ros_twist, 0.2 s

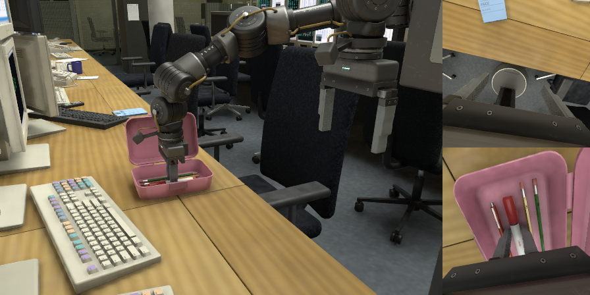R 614 -464 18, 0 0 -100, -7 -100 0, 23. L 451 4 275, 0 0 -100, 0 -100 0, 110. Camera 883 427 461, -40 -85 -35, -90 43 0

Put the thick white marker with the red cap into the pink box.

right_twist: {linear: {x: -0.003, y: 0.001, z: 0.143}, angular: {x: 0.00, y: 0.00, z: 0.00}}
right_gripper: {position: 0.061}
left_twist: {linear: {x: 0.000, y: 0.000, z: 0.000}, angular: {x: 0.00, y: 0.00, z: 0.00}}
left_gripper: {position: 0.110}
